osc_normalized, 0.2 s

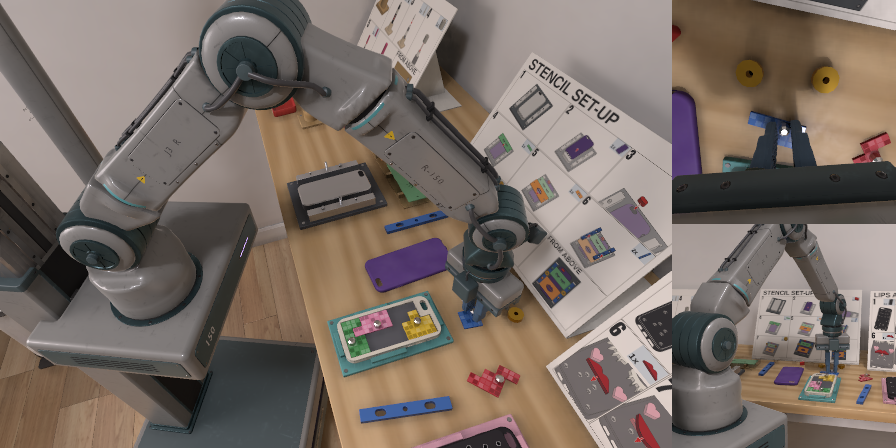R 615 25 17, 0 0 -100, 63 -78 0, 14. Camera 504 -362 644, -18 66 -73, 98 14 -11

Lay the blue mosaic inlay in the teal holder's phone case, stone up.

[-0.002, 0.000, -0.003, 0.000, 0.000, 0.000, 0.99]
